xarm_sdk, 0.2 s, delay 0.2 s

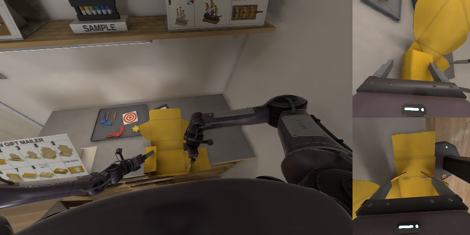R 348 -128 899, 0 0 -100, -100 6 0, 110. L 381 137 874, 54 -55 -64, -6 -78 62, 97. Base. Head -9 54. Camera 125 -11 1589, 57 -9 -81, -15 -99 0
right.set_servo_cartesian([348.1, -128.2, 898.5, -179.8, 0.0, -93.4])
right.set_gripper_position(850)
left.set_servo_cartesian([380.8, 137.1, 873.6, 135.7, -27.2, 19.7])
left.set_gripper_position(753)
base.move(0.0, 0.0, 0.0)
head.move(-8.6, 54.4)

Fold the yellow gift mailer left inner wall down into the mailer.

right.set_servo_cartesian([348.8, -127.8, 898.4, -179.8, -0.1, -93.4])
left.set_servo_cartesian([379.1, 131.2, 873.4, 138.3, -27.2, 18.5])
left.set_gripper_position(452)
